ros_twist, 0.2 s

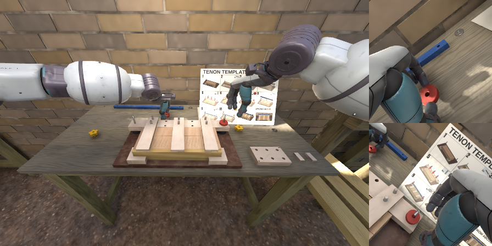R 735 -130 169, 0 0 -100, 94 34 0, 40, tips 21 28 153, 30 88 154, 6 88 155. L 853 218 21, 0 0 -100, -100 -4 0, 19, tips 24 -30 133, 25 -85 135, 9 -55 81. Camera 262 13 431, 79 12 -60, 15 -99 0

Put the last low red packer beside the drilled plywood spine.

right_twist: {linear: {x: 0.000, y: 0.000, z: 0.000}, angular: {x: 0.00, y: 0.00, z: 0.00}}
right_gripper: {position: 0.040}
right_thumb: {thumb_x: 0.000, thumb_y: 0.000, thumb_z: 0.000}
right_index: {index_x: 0.000, index_y: 0.000, index_z: 0.000}
right_middle: {middle_x: 0.000, middle_y: 0.000, middle_z: 0.000}
left_twist: {linear: {x: -0.019, y: 0.023, z: 0.078}, angular: {x: 0.00, y: 0.00, z: 0.00}}
left_gripper: {position: 0.016}
left_thumb: {thumb_x: 0.000, thumb_y: 0.000, thumb_z: 0.000}
left_index: {index_x: 0.000, index_y: 0.000, index_z: 0.000}
left_middle: {middle_x: 0.000, middle_y: 0.000, middle_z: 0.000}
